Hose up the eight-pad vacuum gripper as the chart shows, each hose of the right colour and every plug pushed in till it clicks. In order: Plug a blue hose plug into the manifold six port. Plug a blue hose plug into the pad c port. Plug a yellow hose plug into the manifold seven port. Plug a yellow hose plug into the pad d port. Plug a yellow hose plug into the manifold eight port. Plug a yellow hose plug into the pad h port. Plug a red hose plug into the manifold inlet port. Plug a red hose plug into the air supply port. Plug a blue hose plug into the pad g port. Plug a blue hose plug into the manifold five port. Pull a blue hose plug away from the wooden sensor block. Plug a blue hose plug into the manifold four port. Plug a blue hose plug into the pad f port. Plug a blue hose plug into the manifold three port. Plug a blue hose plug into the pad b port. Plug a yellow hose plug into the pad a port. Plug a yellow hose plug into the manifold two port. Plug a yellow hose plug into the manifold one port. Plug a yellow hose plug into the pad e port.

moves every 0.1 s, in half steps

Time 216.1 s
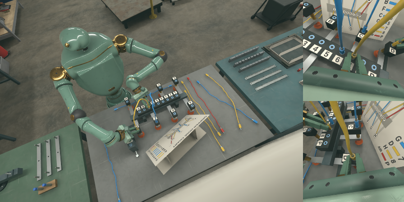C560 R446735331558569544560500420015e353703345 L464734373544568442420499440015e492694452

R499494501 L499500501
hold
hold
hold
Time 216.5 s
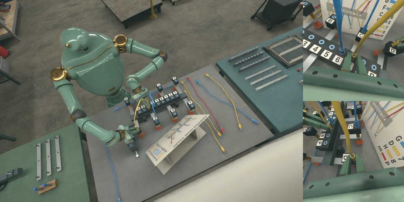C560 R446735331557570544560500420015e353702345 L464734373543570443420499440015e493694452

R497494503500498500515 L499500501500500500515
hold
hold
hold
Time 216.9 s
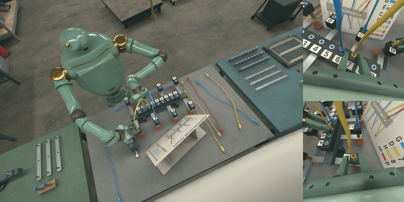C560 R446735331557570544561500421030e353702345 L464734373543570442420499440030e492694452

R488486490 L492484512
R466458472 L477458534
R458430466500502500500 L472440547504496502500
R467416473 L480438546508492506500
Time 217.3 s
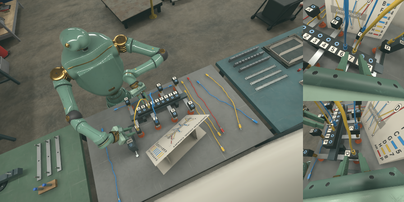C560 R440724326557570543560500420030e349699341 L460725380543571444421499439030e493690452

R482410484 L497446535512486510500
R493406493500502500500 L513460523516482512500
R499402499500504500500 L519468515518482514500
R502402496499504501500e507436493 L518474514518480516500
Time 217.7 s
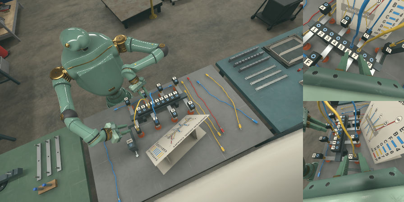C560 R438704324558570542559500419030e348688339 L462717385541581458429499429030e494680452

R506404495499508501500e507434496 L516482515515480516500
R507404496500518500500 L515488513513480518500
R509418498500524500500 L511492512513480518500
R507436499500530500500 L507496510512480516500
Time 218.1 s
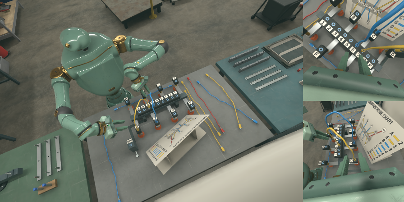C560 R440685322563571533546500411030e348676337 L465715387535590473441499419030e495674453

R507452499500532500500 L505498512512480516500
R506462497500534500500 L505498512512478516500
R506472497500526500500 L504500510508484512500
R503488500500512500500 L501500504503492506500
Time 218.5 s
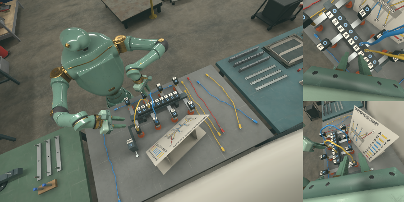C560 R442678322568571520527500404030e344673336 L466715389529594483451499413030e495670453

R500498500
hold
hold
B500501500
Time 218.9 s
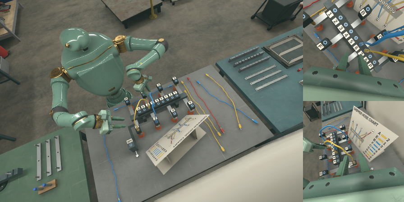C560 R442678321568571519526500403030e344673336 L466715389528594483453499412030e495670453

B501506498
B502512496
B503519494
B503525492
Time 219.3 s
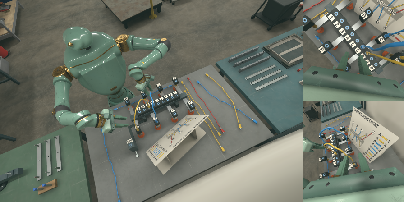C560 R446678323568571518525500403030e347673338 L471715390528594483451499413030e499670453

B504531490
B506536488
B507542486
B507547484
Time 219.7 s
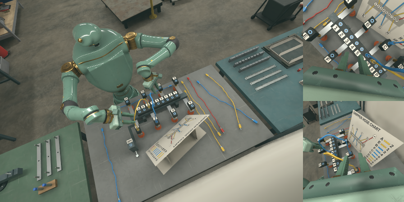C560 R456678326569571515521500402030e357673345 L483715393528594482448499415030e513670455

B507551483
B508555482
B509559481
B510562480
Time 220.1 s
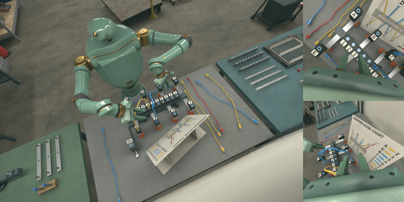C560 R471678332570571511516500401030e373673355 L502715396527594480443499418030e535670456

B511564479
B511565478
B510567478
B510567478
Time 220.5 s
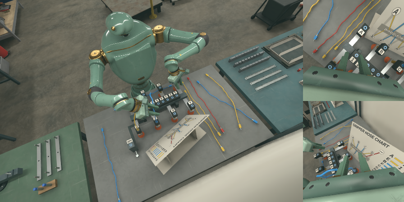C560 R487678335570571507510500400030e393673366 L522715398525594479439499421030e561670456

B511566478
B510565478
B510564479
B510562480
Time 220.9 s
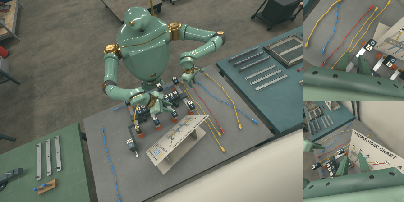C560 R508678339571571502503500400030e414673376 L547715399524594477433499426030e587670455

B509559480
B509556481
B508552483
B507548485
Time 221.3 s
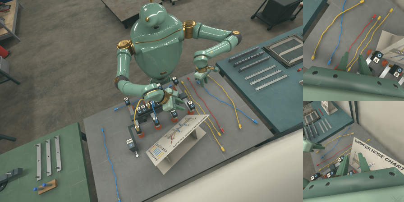C560 R522678341571571499498500400030e432673383 L564715399522594476429499429030e610670452

B506544486
B506538487
B505533489
B504527491
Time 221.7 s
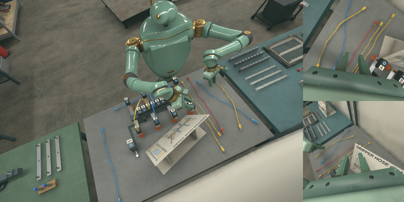C560 R534678342570571496493500400030e445673387 L579715398521594475426499432030e625670449

B503520493
B502514496
B501507498
hold
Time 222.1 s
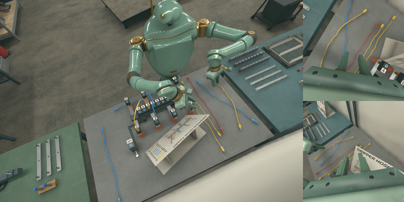C560 R537678342570571495492500400030e449673389 L583715398521594475426499433030e631670448

hold
hold
hold
hold
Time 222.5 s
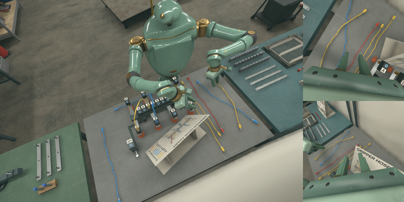C560 R537678342570571495492500400030e449673389 L582715398521594475426499433030e631670448

hold
hold
L499538531503498503500
R501498501 L500576559504498504500
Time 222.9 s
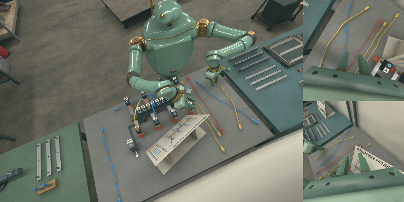C560 R537678342571571495492500400030e449673389 L582718400521595476426499433030e632672449

L501590572505498506500
R503496500 L498586569505498506500
L494586568508496506500
L496588569510498507500
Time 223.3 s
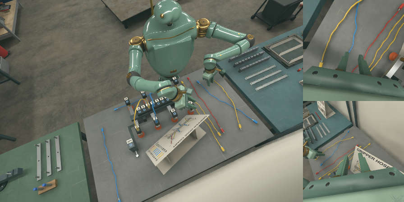C560 R537678342570571495492500400030e450672389 L582737415517596480427499431030e636683456

L503588571514498512500e520558555
L508580574519500518500
R501498501 L513556564523500522500
L516534553526502525500
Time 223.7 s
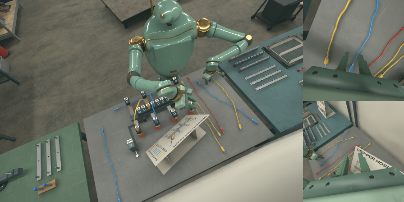C560 R537677342570571495492500400030e450672389 L583754430505600493428499431030e640692469

R500498500 L521514541527504527500
R501498501 L524500532527504527500
L526488525527504527500
L526478522529504525500
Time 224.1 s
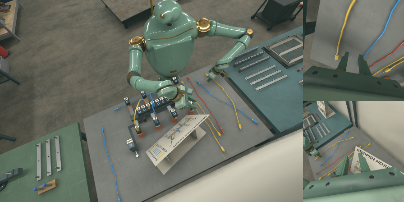C560 R537677342570571495492500400030e450672389 L589755438483597516426498433030e644690480

R501498501501500501500 L526472520529504525500
L526472517529506525500
L528474515530506524500
R500498503 L528476515530506524500
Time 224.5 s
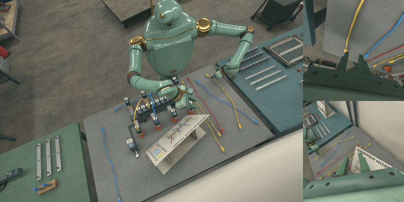C560 R538677342570571495492501400030e451672389 L594749441468588535424498435030e645687483

L528480515530506524500
R499496501499502501500 L525488518529504522500
L515506519523504517500
R500498500500500500500 L503522519515504511500
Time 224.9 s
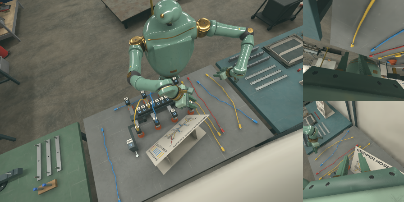C560 R538677342569572494491500400030e451671389 L600748444456572553422498438030e644688481

R500500500 L495528515
L494526511503500500500
L495514507
L497504503
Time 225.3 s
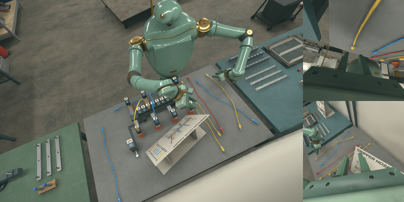C560 R538677342570572495492501400030e451671389 L599753446455570555422499438030e644690480

hold
hold
L485520522
L471540543
L465548551
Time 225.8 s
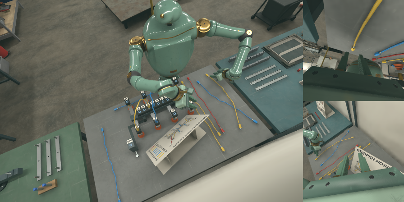C560 R538677342570572495492501400030e451671389 L596757451455570555422499438030e644692482

L465546545
L473538533
L484528521
L491520514
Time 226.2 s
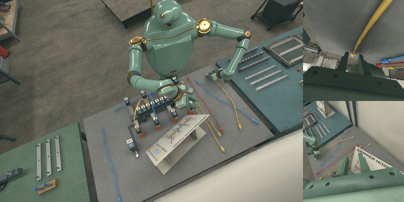C560 R538677342570572495492501400030e451671389 L590765458455570555422499438030e643695484

L494512508
hold
hold
L500502503500500500471
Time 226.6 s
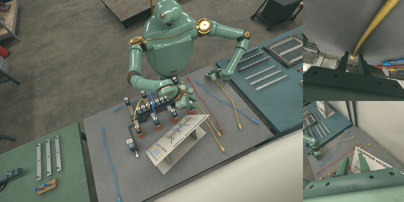C560 R538677342570572495492501400030e451671389 L589767459455571555422499438029e643696484

hold
hold
L499502501
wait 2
R498518507500490511500 L491484514500504500500
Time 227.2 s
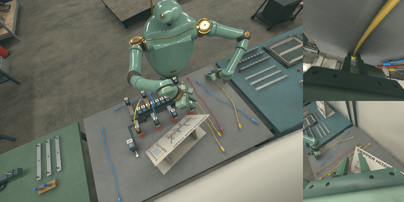C560 R538677342570572495492501400030e451671389 L589767459455570555422499438015e643696484

R497538514500480521500 L482468528500510500500
R498544515500476524500 L474470537500514500500
R498542513499476525500 L470482544500516500500
R500542511497476527500 L468492548500516500500
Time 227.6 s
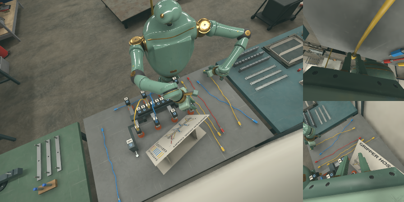C560 R537686345557582505508500400030e458670389 L584762466461571559416499446015e644694486

R498542513496478525500 L468496548501516501500
R497542514495478524500 L468498548501516501500
R492542512493478525500 L467498549500516500500
R494542514493476525500 L468500548500516500500
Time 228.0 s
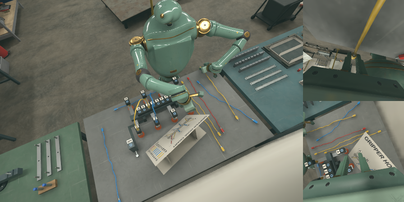C560 R536696348539592510525500403030e466669390 L577762477468571563410499456015e643696486

R495538513492478524500 L471502545500516500500
R497532508493482520500 L476504539500514500500
R497522506495486515500 L483502529500508500500
R497512503 L492500515500504500500
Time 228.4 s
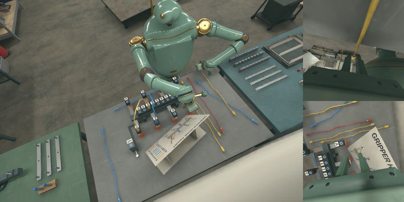C560 R535703349525596510538500407030e471669392 L572762484474571566406499465015e642700484

L497500506
hold
hold
hold
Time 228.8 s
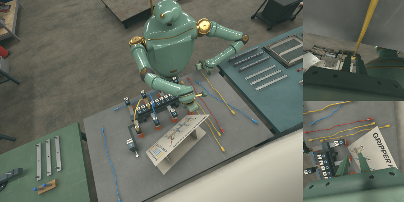C560 R535704349523597510539500408030e471670392 L571762485475571566406499466015e642700484

hold
L500500500
hold
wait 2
L500500500
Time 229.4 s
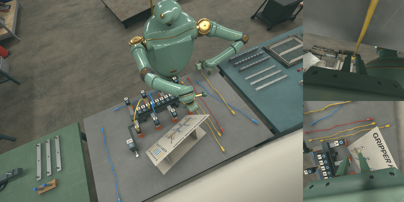C560 R535704350523597510539500408030e471670392 L572763485475571566406499466015e642700484

B500500501
L499500499500502500500 B500500503
L499500496 B500500504
L500500494500502500500 B500500506
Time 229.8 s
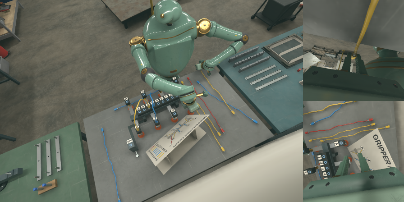C560 R536704350523597510540500408030e472670391 L572763485475571566406499466015e642700484

L499498493500504500500 B500501508
L499498493500504500500 B500501510
L498500491500504500500 B500500511
L496500490500504500500 B500500513
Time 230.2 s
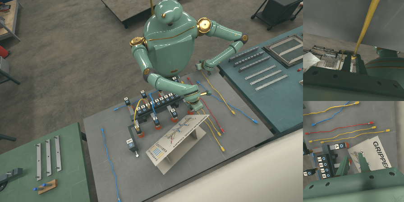C560 R541704351522597511543500410030e475670391 L572763485475571566406499466015e642701485

L495500488500506500500 B500500514
L496500487500508500500 B500500515
L495498486500508500500 B500501517
L496498484500506500500 B501501518
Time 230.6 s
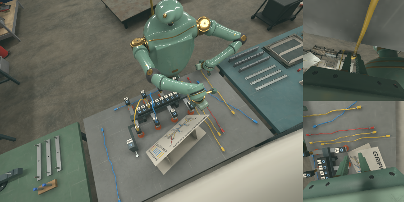C560 R548704353522597512547500412030e480670389 L572762485475570567406499467015e641703487

L496500484500506500500 B501500519
L495500483500508500500 B500500520
L494500481500510500500 B500500521
L494500481500510500500 B500501523
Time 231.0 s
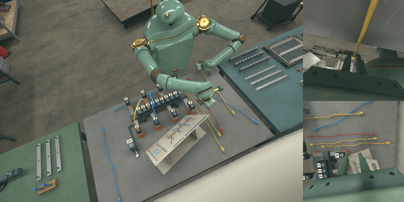C560 R557704356521597513553500415030e487670388 L571763485475570567406499467015e640704489

L495500480500508500500 B500501523
L497500481499508501500 B500500523
L494498481499510501500 B500500524
L494498478499510499500 B500501524
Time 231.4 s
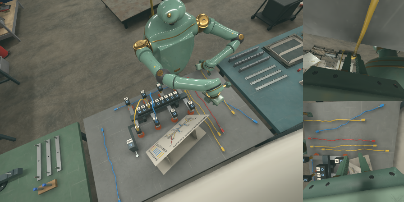C560 R566704359520597514558500419030e495670387 L572763485475570566406498466015e638705492

L494500478499510499500 B500501524
L494500478500510500500 B500500525
L494500478500510500500 B501500525
L494498478500510500500 B501501524
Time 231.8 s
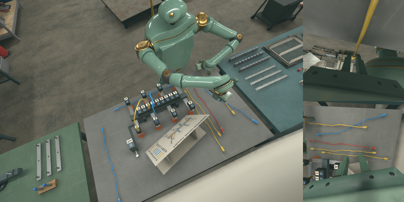C560 R576704364519597516564500423030e503670386 L572763485475571566406498466015e637706494

L495500480500508500500 B500501524
L497500481500508500500 B500500524
R500498503 L494498481500508500500 B500500523
L492498480500510500500 B500501522
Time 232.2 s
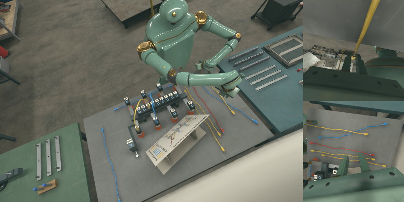C560 R587704370518597517570500428030e512669386 L572763485475570566406498466015e635706496

L494500481500510500500 B500501521
L496500484500508500500 B500500520
L496500484499506499500 B500500519
L494498484499508499500 B500501519
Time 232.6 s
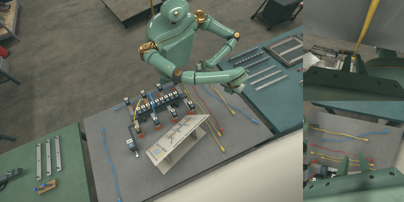C560 R595704375517597518574500433030e519669387 L572763485475571566406499466015e633706498

L495498486500508500500 B500501518
L498500489500506500500 B501500516
L496500487500504500500 B501500514
L496498487500504500500 B500500513
